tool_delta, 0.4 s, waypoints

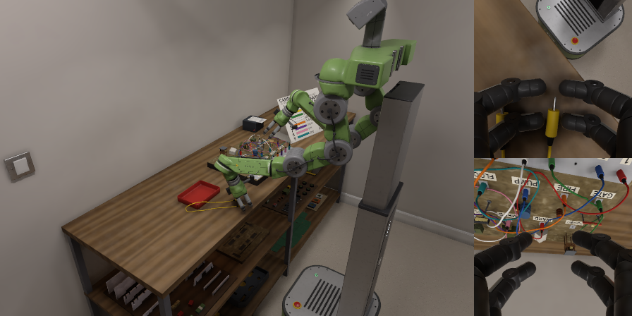R 170 697 1613, -52 82 25, -42 1 -91, 40, tips 18 -28 147, 18 28 146, -18 28 147, -18 -28 146. L 40 917 1268, 37 92 10, 26 0 -97, 11, tips 18 12 131, 18 -14 131, -18 -16 129, -18 16 129. Base. Camera 921, 0 47 89, 100 0 0

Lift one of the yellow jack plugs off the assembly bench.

R500500500500500500499t500500500i500500500m500501500r500500500 L500501504500501500489t500495500i500508500m500497503r500502503 B500500500
